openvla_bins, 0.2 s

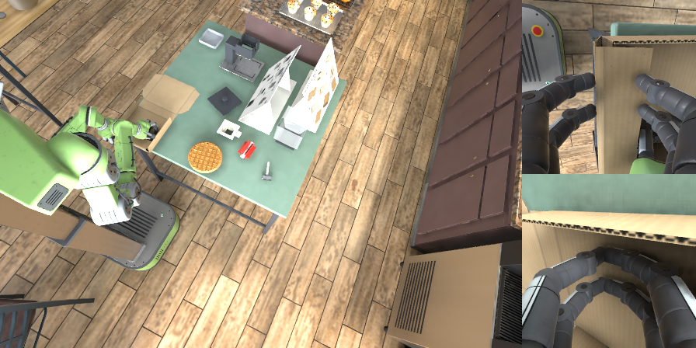R -569 -235 1426, 15 -15 98, -41 89 20, 0, tips 18 -8 147, 18 1 144, -18 0 143, -18 -8 147. L -709 -194 1351, -1 17 98, 44 -88 16, 37, tips 18 33 145, 18 -20 143, -18 -20 144, -18 40 147. Base. Camera 2064, 11 -37 -92

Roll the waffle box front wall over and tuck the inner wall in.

128 128 127 135 130 128 1 128 128 128 128 128 128 128 128 128 128 128 128 127 130 127 128 128 128 49 128 131 129 128 124 129 128 124 129 128 132 129 128 128 128
